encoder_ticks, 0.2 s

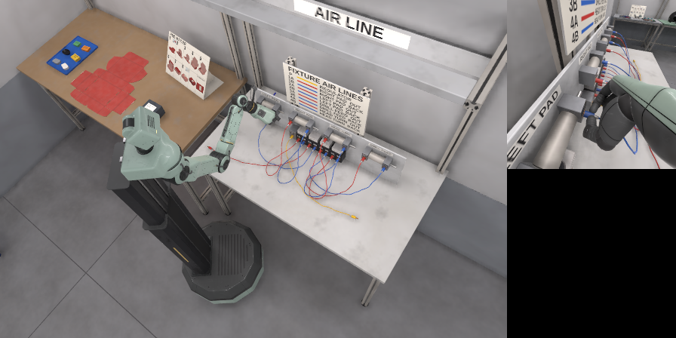R joints -63 31 89 -36 -100 101, 490 524 186, 22 43 -88, 76 -64 -12, 0, tips 22 42 128, 24 67 131, 8 54 76, -13 51 67. Torso joints 745. Base. Camera 609 -826 1925, -12 50 -86, 99 -2 -15
1336,2403,3066,1637,906,3193,0,22,42,128,24,67,131,8,54,76,-13,51,67,745,0,0,2048

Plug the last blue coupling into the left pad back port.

1337,2413,3047,1639,913,3197,0,27,65,114,30,44,115,8,54,76,-13,52,67,745,0,0,2048
